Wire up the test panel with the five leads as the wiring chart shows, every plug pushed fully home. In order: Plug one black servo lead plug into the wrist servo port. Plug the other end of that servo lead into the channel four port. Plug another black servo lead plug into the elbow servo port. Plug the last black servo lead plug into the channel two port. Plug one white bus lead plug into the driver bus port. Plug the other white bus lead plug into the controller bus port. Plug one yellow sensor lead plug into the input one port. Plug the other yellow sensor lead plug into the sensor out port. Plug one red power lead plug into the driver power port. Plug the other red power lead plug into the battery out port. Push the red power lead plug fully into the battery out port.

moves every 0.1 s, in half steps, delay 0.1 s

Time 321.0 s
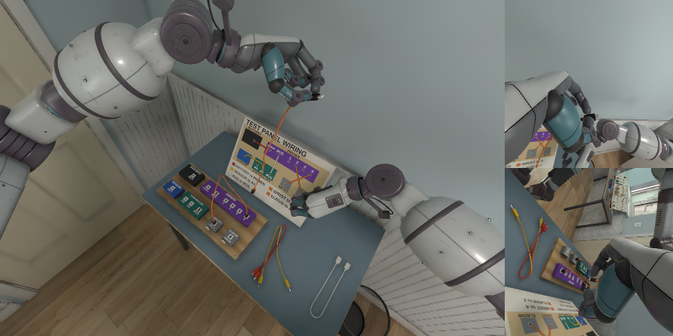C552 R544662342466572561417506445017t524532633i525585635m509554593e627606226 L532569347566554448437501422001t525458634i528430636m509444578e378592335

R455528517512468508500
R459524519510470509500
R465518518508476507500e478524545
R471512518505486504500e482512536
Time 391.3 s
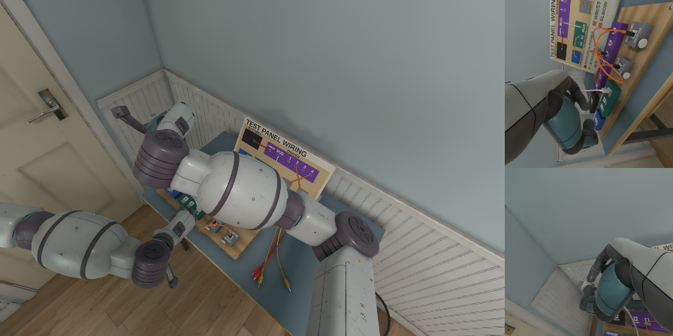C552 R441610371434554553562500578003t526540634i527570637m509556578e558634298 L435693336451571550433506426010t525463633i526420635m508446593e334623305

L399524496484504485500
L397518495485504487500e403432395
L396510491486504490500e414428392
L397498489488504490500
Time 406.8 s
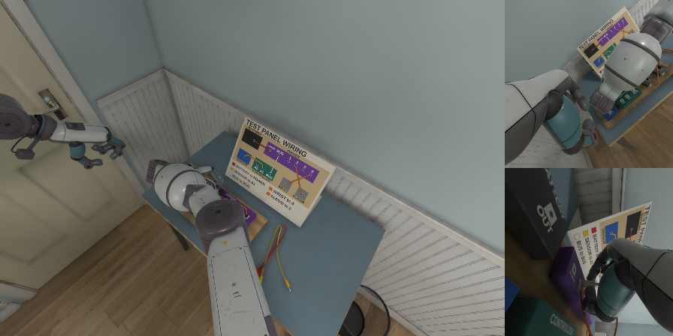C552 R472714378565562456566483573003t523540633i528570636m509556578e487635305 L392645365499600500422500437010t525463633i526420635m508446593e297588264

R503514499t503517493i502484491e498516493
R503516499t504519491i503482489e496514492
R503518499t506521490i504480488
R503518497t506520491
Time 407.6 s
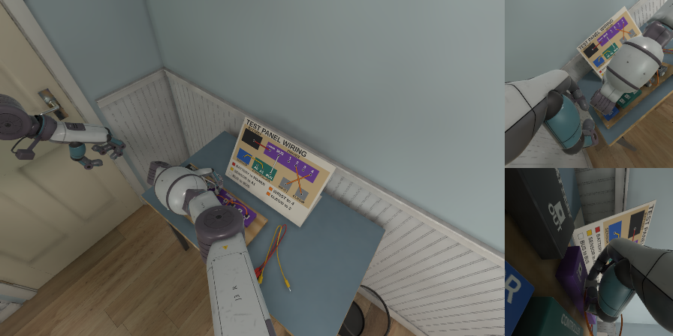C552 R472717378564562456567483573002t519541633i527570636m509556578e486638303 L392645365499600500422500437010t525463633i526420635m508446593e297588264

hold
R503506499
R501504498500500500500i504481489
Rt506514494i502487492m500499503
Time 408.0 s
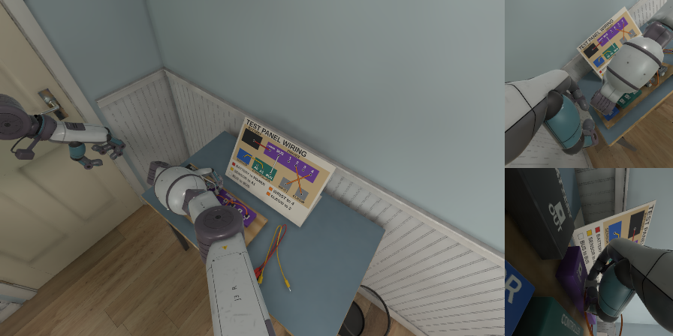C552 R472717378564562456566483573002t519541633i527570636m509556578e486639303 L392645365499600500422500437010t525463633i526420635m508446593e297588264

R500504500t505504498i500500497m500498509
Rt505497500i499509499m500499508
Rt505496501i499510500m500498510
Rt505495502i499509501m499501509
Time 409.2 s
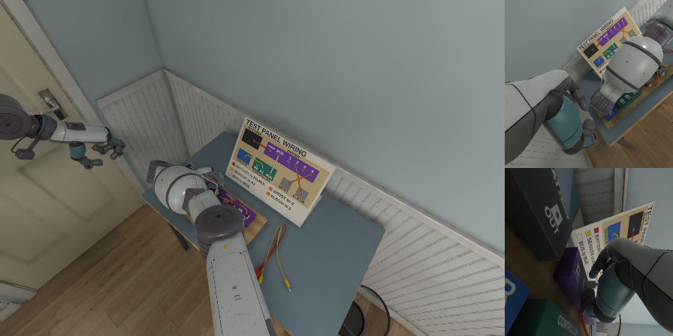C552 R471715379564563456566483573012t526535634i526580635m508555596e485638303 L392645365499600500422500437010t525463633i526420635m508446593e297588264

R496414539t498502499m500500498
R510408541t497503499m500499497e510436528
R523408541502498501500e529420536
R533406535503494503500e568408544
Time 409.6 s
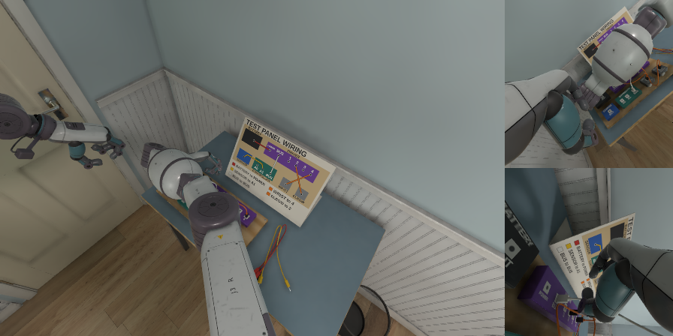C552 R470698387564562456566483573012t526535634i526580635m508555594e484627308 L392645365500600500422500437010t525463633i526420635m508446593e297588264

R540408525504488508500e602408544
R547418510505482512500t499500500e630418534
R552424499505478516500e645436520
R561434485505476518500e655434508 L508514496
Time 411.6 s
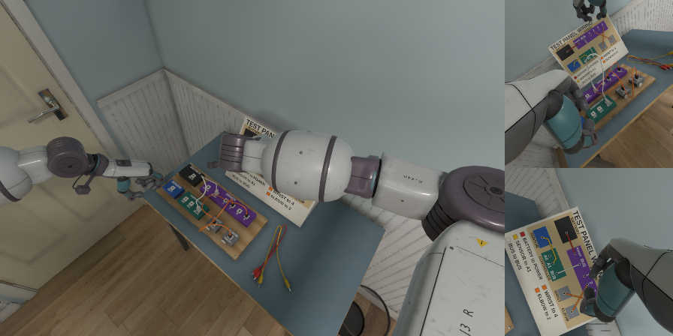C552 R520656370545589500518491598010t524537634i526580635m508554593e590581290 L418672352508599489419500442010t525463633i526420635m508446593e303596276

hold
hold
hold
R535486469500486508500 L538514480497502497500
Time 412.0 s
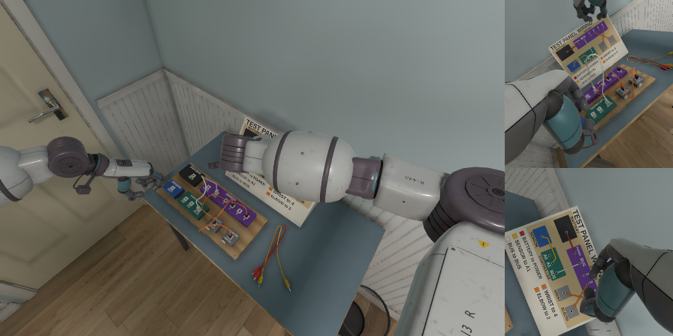C552 R521656370545589500518491598010t524537634i526580635m508554593e590581290 L418672352508599489419500442010t525463633i526420635m508446593e304597276

R569474440499474516500e610488389 L576528465494504494500
R589470427497470522500e623488358 L596526454492504493500
R591472430495470522500e612492348 L596518454492504493500e533520548
R588476433494470521500e597498342 L591518455492506493500e537520549
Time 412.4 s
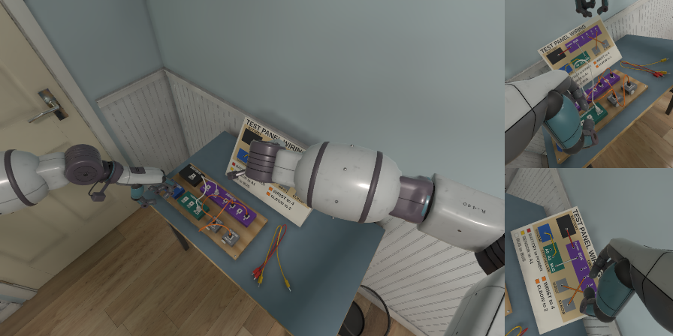C552 R532652361536593505503493600010t524537634i526580635m508554593e608579271 L431676346511598485418501443010t525463633i526420635m508446593e308600283

R584476438494470521500e584502337 L588514458492506493500e540524548
R585482441494470521500e567504338 L588512458492504493500e542528548
R592486440492470520500 L591508457492504493500e546530548
R595488442489470522500 L593504457492504493500e548530548
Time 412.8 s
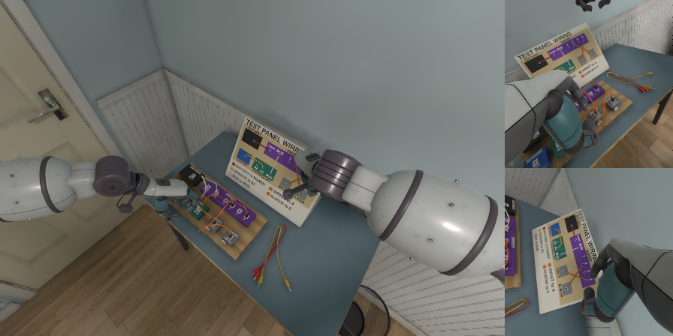C552 R550648347521597507481497598010t524537634i526580635m508554593e626579237 L451679336515596478415501447010t525463633i526420635m508446593e317606293

R596488446490470520500 L593504457492504493500e552530548
R590494452490474518500 L591508457492506493500e557532547
R581492462491476516500 L590506459492506493500e561532546
R568498469492482512500 L590510459490504493500e564538543
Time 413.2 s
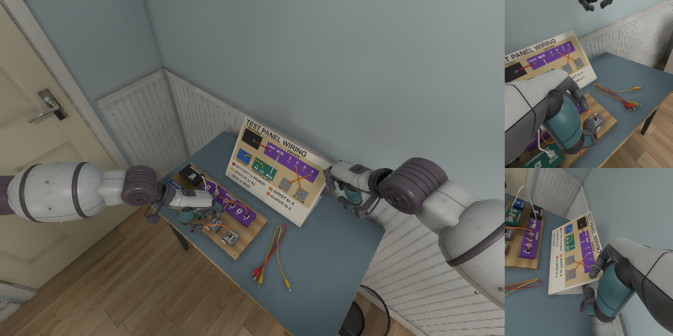C552 R569646335507600504461499592010t524537634i526580635m508554593e632581210 L472680326518594471414502450010t525463633i526420635m508446593e329612304

R556498475493486508500 L591512457490504493500e567540540
R532498485 L591514457492504493500e570540536
L591520457492504493500e572544533
L588526460492504493500e573548527
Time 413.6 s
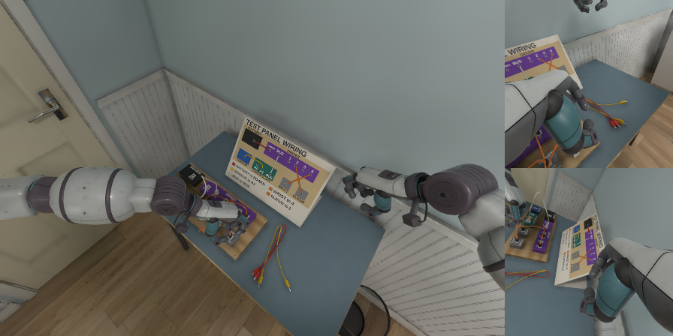C552 R580645329500600500451500587010t524537634i526580635m508554593e632582201 L492683317521591463412502453010t525463633i526420635m508446593e344621313

L586532459492504493500e575550523
L583540461492504493500
L581548462492504493500
L576558465492504493500
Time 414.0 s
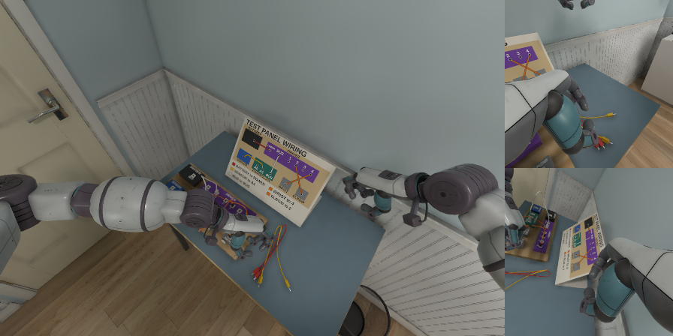C552 R580646329500600499451501587010t524537634i526580635m508554593e632583201 L511690307524587456410502456010t525463633i526420635m508446593e361631319

L569568467492504493500
L559578470492504493500e561550494
L551582476491504495500
L541580483493504496500
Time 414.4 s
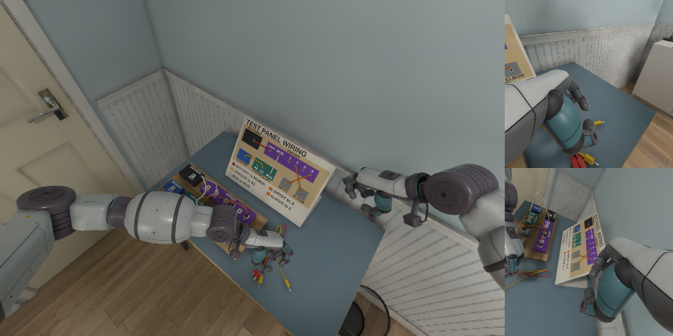C552 R580645329500600499451501587010t524537634i526580635m508554593e632583201 L527704299525582449409503459010t525463633i526420635m508446593e376643319

L529574488493502496500
L517558493
L506540495499500497500
L500520500
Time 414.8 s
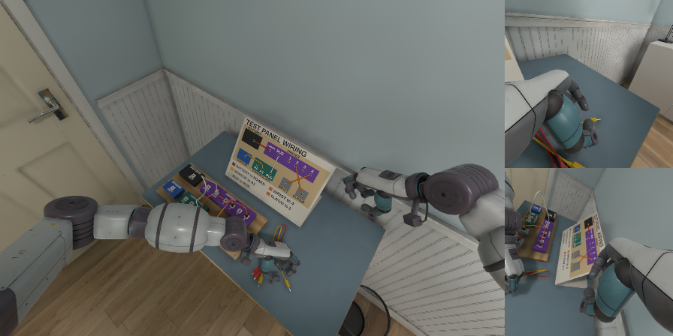C552 R580646329500600499451501587010t524537634i526580635m508554593e632583201 L534719296526579444408503461010t525463633i526420635m508446593e385651316

hold
hold
hold
hold
hold
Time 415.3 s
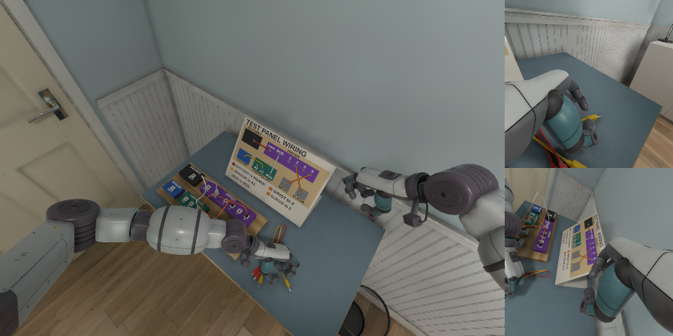C552 R580645329500600499451501587010t524537634i526580635m508554593e632583201 L534722296527579444408504461010t525463633i526420635m508446593e385653315

R497500501 L497502501
hold
R497500501
hold
hold
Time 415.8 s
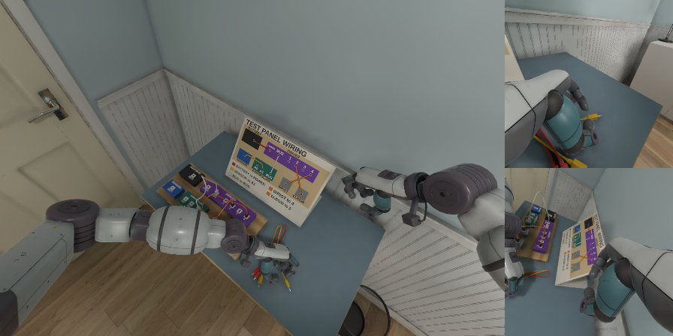C552 R580645329500600499451501587010t524537634i526580635m508554593e632583202 L534722296527579444408504461010t525463633i526420635m508446593e385653315

L508506494500498500500
L516512490500494500500
L518518489500494500500e515514492
L515520492500494500500e513514491
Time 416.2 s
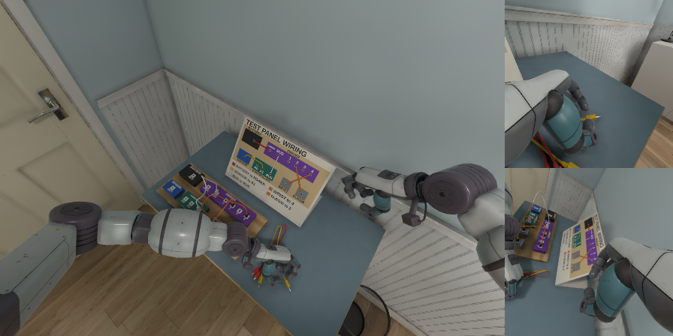C552 R580646329500600499451501587010t524537634i526580635m508554593e632582202 L536724295528579445409504459010t525463633i526420635m508446593e386655314

L510522495e509514492
L503524497500498500500e506512494
L502512501
hold
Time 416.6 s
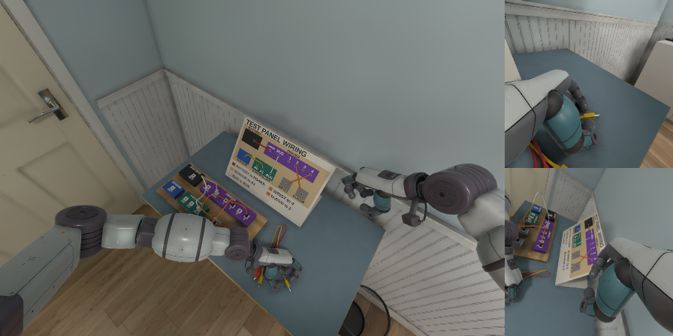C552 R580645329500600499451501587010t524537634i526580635m508554593e632583202 L538728294529578445410503457010t525463633i526420635m508446593e388657313

hold
L498506499
L500508500t499499500i500502500
L500506500t500496500i501505500
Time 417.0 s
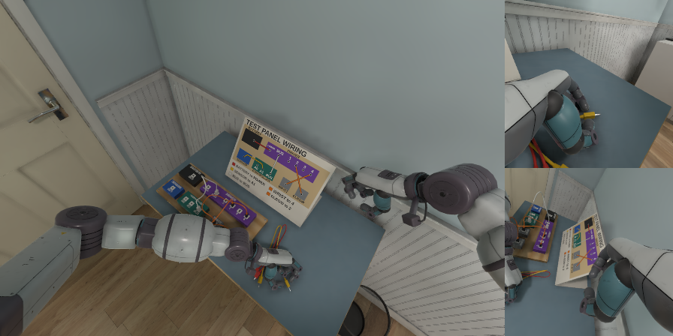C552 R580645329500600499451501587010t524537634i526580635m508554593e632582202 L538729294529578445410504457009t525463633i526420635m508446593e388657312

hold
Li500505500
Lt499497500i500505500
Li501505500
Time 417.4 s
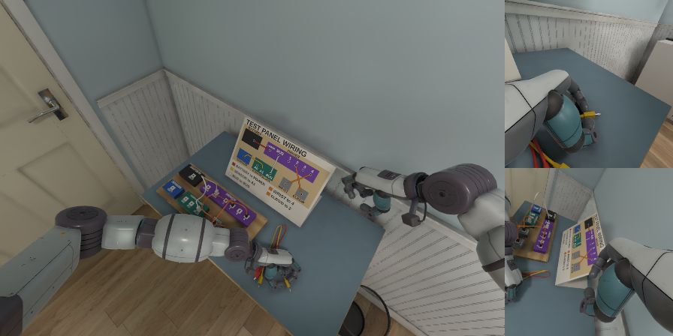C552 R580645329500600499451501587010t524537634i526580635m508554593e632582202 L538729294529578445410503457004t525461633i527426635m508446593e388657312

Lt499497500i501505500
Lt499496500i501505500
Lt498496500i500505500
Lt499498499i500502499
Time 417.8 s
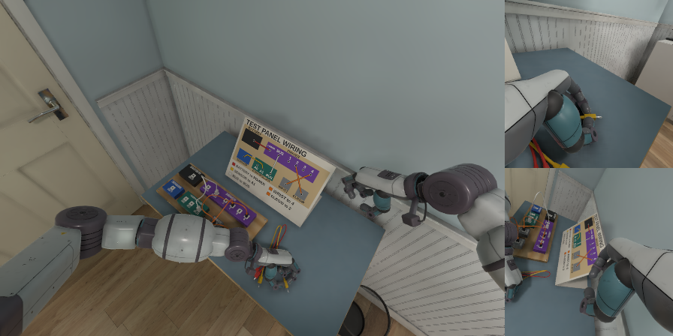C552 R580645329500600499451501587010t524537634i526580635m508554593e632582202 L538729294529579445410503457000t526459633i528431636m508446593e388657312

Lt499494498i501506497m500500497
Lt500490496i502509495m500501496
Lt500489496i502509495
Lm500500496
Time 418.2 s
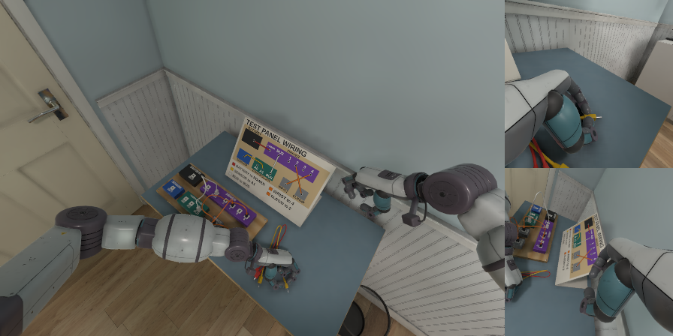C552 R580645329500600499451501587010t524537634i526580635m508554593e632582202 L538729294529579445410503457000t526458633i528433635m509446590e388657312

Lm500500496
Lm500500496
Lm500500496
Rt500498500i500502500 L502502501t500488495i502510494m500500496
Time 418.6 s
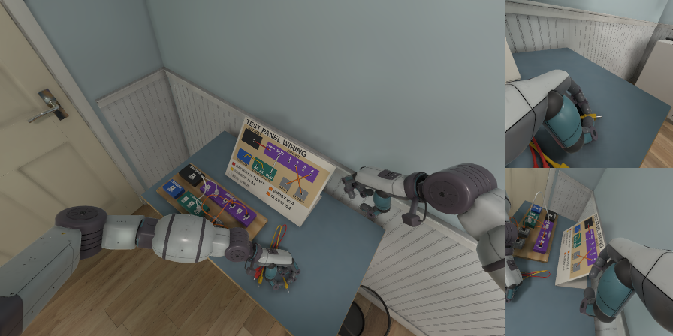C552 R580645329500600499451501587010t524537634i526580635m508554593e632582202 L538729294529579445410503457000t526458633i528433636m509446585e388657312

Rt500495500i499505500 L503484497t501482491i503516490m500500496
L505462489t501480490i502517489m500499497
L515440471t501484492i501515491m500499497
L523428453t501488494i502512493m500499497
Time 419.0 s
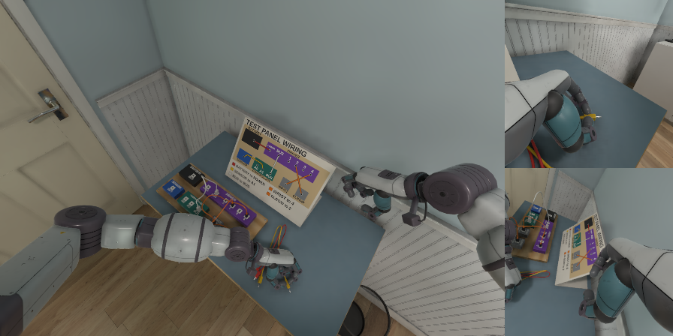C552 R580645329500600499451501587017t524532634i525585635m508554593e632582202 L539724292529579445410503457000t524457633i528433636m509446580e388657313

L530424438t501491496i501509495m500499498
L532424437t501489495i501511494
L531420440t502486494i503513492e527506500
L526412449t502485493i503515491e529496509
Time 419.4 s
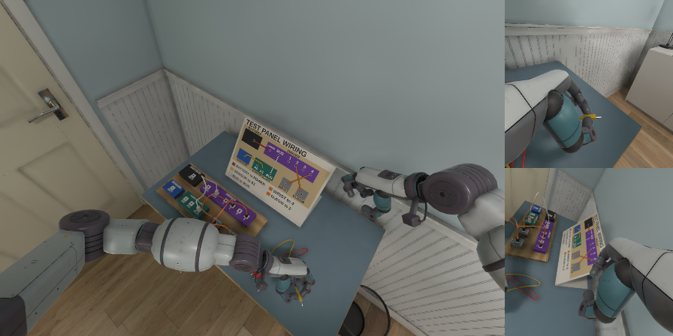C552 R580645329500600499451501587017t524532634i525585635m508554593e632582202 L545707279529579445410503457000t524457633i527433636m509445578e391660311

L518406464t503483491i504516489e527486515
L513402473t503481490i504518488e525478520
L508398481t503480490i504519488e523470526
L504398487e523464528
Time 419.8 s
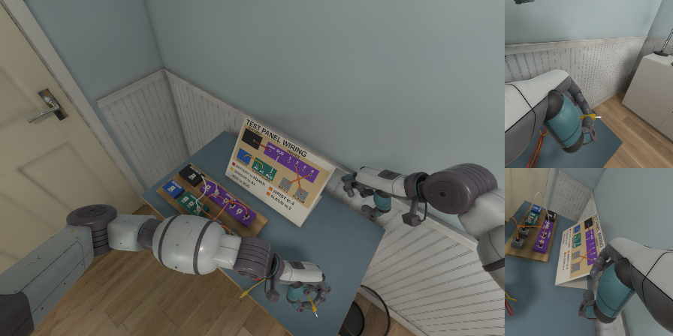C552 R580645329500600499451501587017t524532634i525585635m508554593e632582202 L549686272529579446410504456000t524457633i527433636m509444578e396657314

L504396493e524460530
L503396497e523454532
L501398498498496499500e519458527
L497396501496492499500e518460524
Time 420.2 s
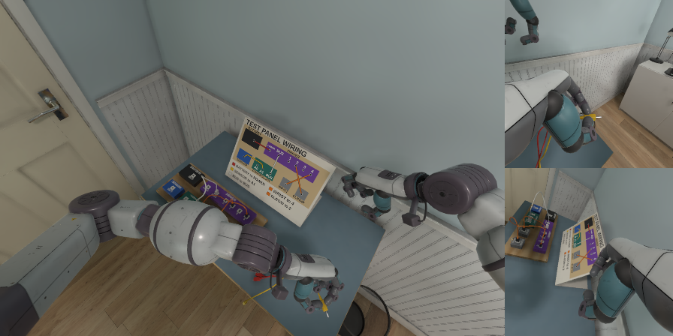C552 R580646329500600499451501587017t524532634i525585635m508554593e632583202 L550663270530578446410504456000t524457634i527433636m509444578e401649320

L497396503496490499500e516462522
L496398505496488499500e518462522
L495396509496488499500e516456522
L493400510494488498500e514456523
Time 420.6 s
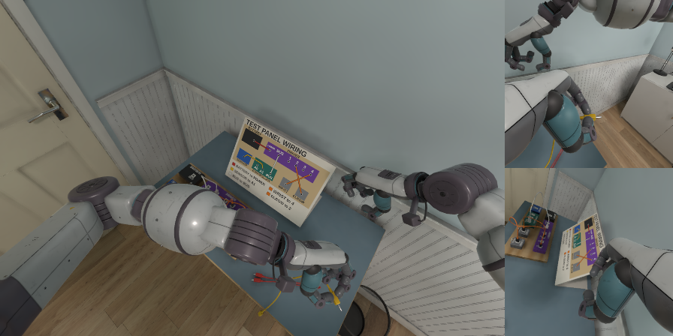C552 R580645329500600499451501587017t524532634i525585635m508554593e632582202 L549640271535577446415503448000t524457634i527433636m509444578e405640325

L491398514494488498500e512450523
L487400515496488499500e510450522
L480398517497488497500e504444522
L473404519497488497500
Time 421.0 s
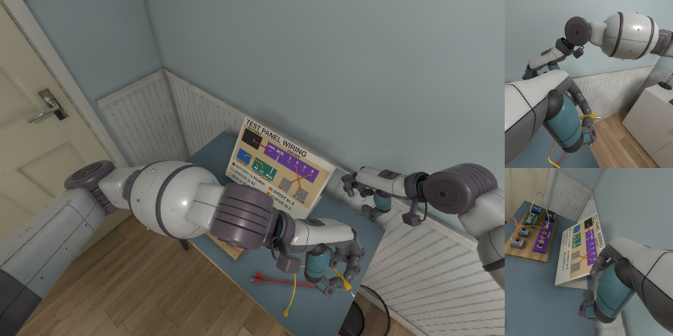C552 R580645329500600499451501587017t524532634i525585635m508554593e632582202 L547617274542574447420503440000t524457634i527433636m509444578e408630330

L463408524497488497500
L459416525496488499500
L472450516496492499500
hold
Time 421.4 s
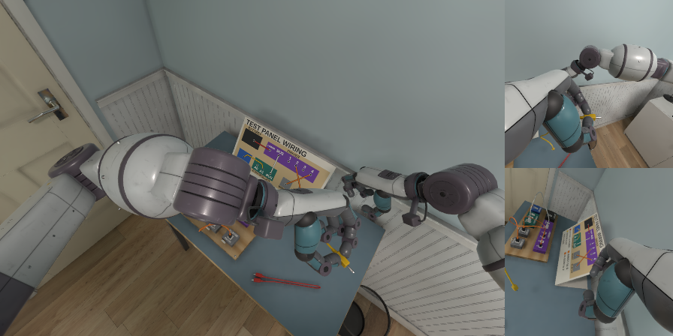C552 R580645329500600499451501587017t524532634i525585635m508554593e632583202 L540598280548572450426503433000t524457634i527433636m509444578e404619334

hold
L503502499t503484492i504516490
Lt502488494i502512492m500499499
Lt502491496i502510494
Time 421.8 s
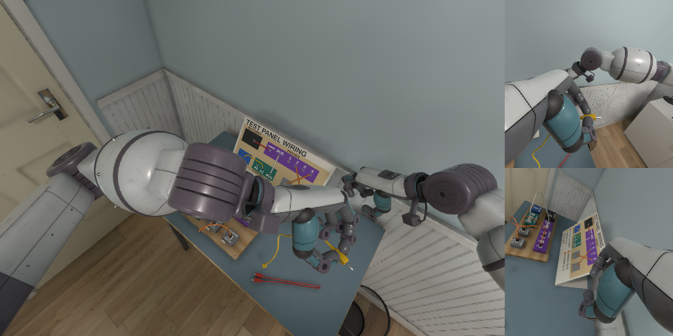C552 R580646329500600499451501587017t524532634i525585635m508554593e632583202 L539598280548571449426502433000t524457634i527433636m509444578e403618334

hold
R498500499 Lm500500501
hold
hold
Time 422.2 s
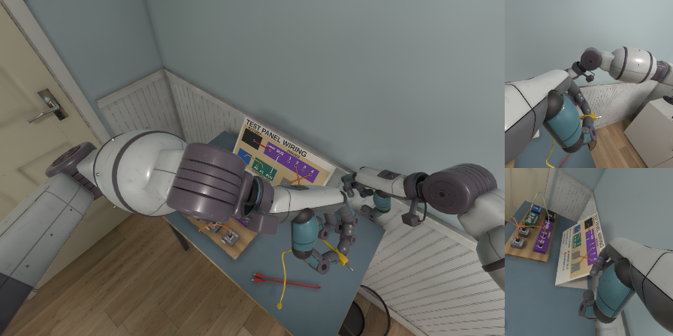C552 R580645329500600499451501587017t524532634i525585635m508554593e632583202 L539598280548571449426502433000t525458634i527433636m509444578e403618334

hold
hold
hold
hold
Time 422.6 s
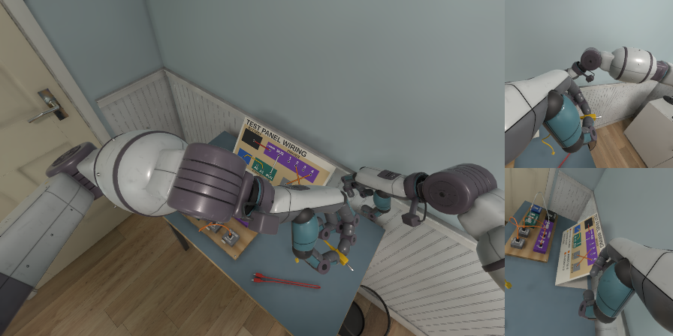C552 R580645329500600499451501587017t524532634i525585635m508554593e632583202 L539598280548571449426502433000t525458634i527433636m509444578e403618334

hold
hold
hold
hold
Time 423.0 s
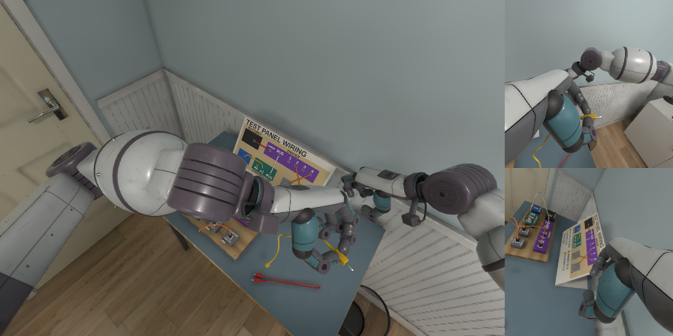C552 R580645329500600499451501587017t524532634i525585635m508554593e632583202 L539598280548571449426502433000t525458634i527433636m509444578e403618334

hold
hold
hold
hold
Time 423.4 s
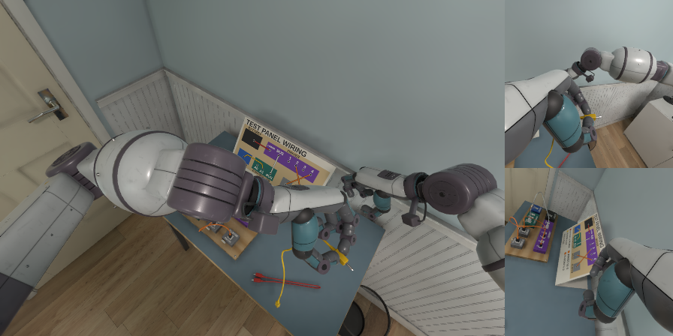C552 R580645329500600499451501587017t524532634i525585635m508554593e632583202 L539598280548571449426502433000t525458634i527433636m509444578e403618334

hold
hold
hold
hold
